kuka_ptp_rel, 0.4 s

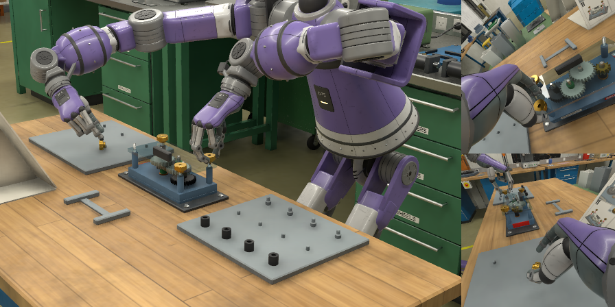R joints 111 44 -99 40 147 -91 -56, 530 -284 59, -53 32 -79, 52 86 0, 24, tips 15 20 124, 16 74 126, 6 44 74, -10 40 66. L joints 137 38 -114 128 57 -76 102, 474 89 96, 0 0 -100, -100 -9 0, 19, tips 15 -30 124, 24 -63 125, 7 -63 125, -10 -42 56. Torso joints 404. Base. Camera 1408 1311 662, -59 -73 -34, -78 63 1

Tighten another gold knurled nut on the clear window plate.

R: PTP_REL {A1 -2.52, A2 -1.50, A3 2.42, A4 -3.17, A5 -1.55, A6 -0.75, A7 -1.44}
R: GRIP(24.1)
L: PTP_REL {A1 -0.08, A2 -0.02, A3 -0.04, A4 -0.03, A5 -0.06, A6 0.03, A7 0.02}
L: GRIP(3.6)
